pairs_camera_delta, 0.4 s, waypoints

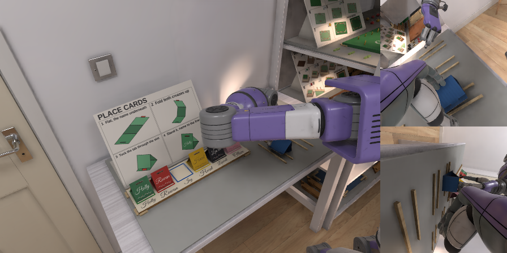R 538 -29 1091, -47 4 88, -77 46 -44, 0, tips 22 44 80, 17 46 124, 6 44 74, -10 40 66. L 341 50 988, -2 86 52, -83 27 -49, 70, tips 15 -4 124, 21 -89 126, 4 -89 126, -13 -90 122. Base. Camera 1531, -9 -81 -58

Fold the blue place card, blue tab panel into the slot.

R: position x=+0 y=+0 z=+0 thumb thumb_x=+0 thumb_y=+0 thumb_z=+0 index index_x=+0 index_y=+2 index_z=+1 middle middle_x=+0 middle_y=+0 middle_z=+1 ring ring_x=+0 ring_y=+0 ring_z=+0 | L: position x=+9 y=-7 z=+1 rotation rx=-3.0 ry=-3.2 rz=+2.5 grip=+1 thumb thumb_x=+0 thumb_y=+0 thumb_z=+0 index index_x=+0 index_y=+0 index_z=+0 middle middle_x=+0 middle_y=+0 middle_z=+0 ring ring_x=+0 ring_y=+0 ring_z=+0 | base forward=+0 left=+0 turn_left=+0.0
